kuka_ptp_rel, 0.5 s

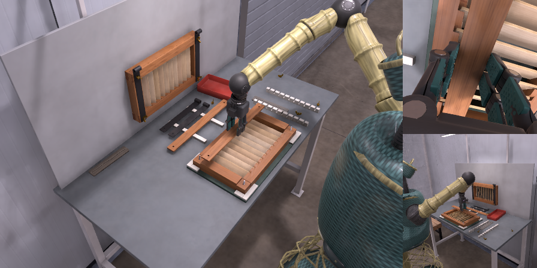R joints 124 19 57 111 -65 -62 -25, 638 47 100, 1 0 -100, -98 -19 -1, 39. Torso joints 596. Base. Camera -108 895 1127, 55 -48 -69, -66 -75 0

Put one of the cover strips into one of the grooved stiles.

PTP_REL {A1 5.11, A2 2.61, A3 -0.46, A4 14.79, A5 -2.45, A6 4.21, A7 10.48}
GRIP(1.4)
